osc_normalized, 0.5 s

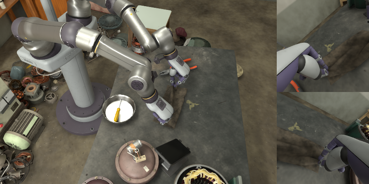R 747 -261 40, -12 8 -99, 99 -10 -13, 0, tips 17 44 137, 23 58 138, 5 33 83, -11 28 75. L 741 -55 40, -7 -8 -99, -100 -1 7, 0, tips 16 -39 138, 22 -53 137, 6 -33 81, -11 -28 70. Camera 876 -725 833, -28 54 -79, 90 44 -1

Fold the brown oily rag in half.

[0.000, -0.002, -0.002, 0.000, 0.000, 0.000, 1.00, 0.000, 0.000, 0.000, 0.000, 0.000, 0.000, 0.000, 0.000, 0.000, 0.000, 0.000, 0.000, -0.029, -0.025, -0.099, 0.036, -0.032, 0.063, 1.00, 0.000, 0.000, 0.000, 0.000, 0.000, 0.000, 0.000, 0.000, 0.000, 0.000, 0.000, 0.000]
